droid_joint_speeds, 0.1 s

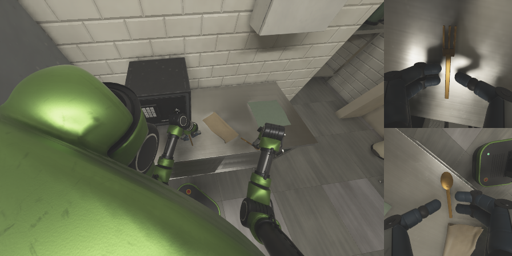R joints -19 15 100 -13 -78 -160, 585 -77 953, -1 0 -100, -100 4 2, 22, tips 0 -20 130, 12 19 131, -12 19 130. L joints 21 -15 125 31 -89 125, 382 284 901, -4 3 -100, 78 -62 -5, 21, tips 0 19 129, 12 -19 130, -12 -19 131. Torso joints 680. Camera 86 41 1671, 41 31 -86, 61 -80 0

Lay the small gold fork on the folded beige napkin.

[0.00, 0.00, 0.00, 0.00, 0.00, 0.00, 0.82, 0.000, 0.000, 0.000, 0.000, 0.000, 0.000, 0.000, 0.000, 0.000, 0.00, 0.00, 0.00, 0.00, 0.00, 0.00, 0.84, 0.000, -0.021, -0.002, 0.000, 0.021, -0.001, 0.000, 0.026, -0.005, 0.000]
